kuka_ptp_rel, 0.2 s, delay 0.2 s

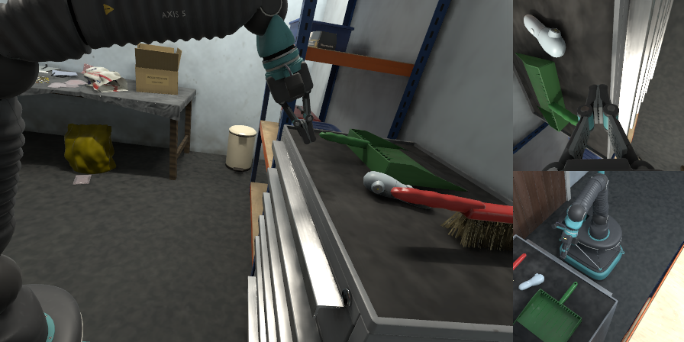R joints 74 9 69 -8 72 -75, 197 -573 937, 2 -52 -85, -2 85 -52, 0. Torso joints 150. Camera -302 -431 1085, 90 -10 -43, -4 -99 15

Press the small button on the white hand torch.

PTP_REL {A1 2.43, A2 5.61, A3 -7.40, A4 1.31, A5 -0.50, A6 -2.65}
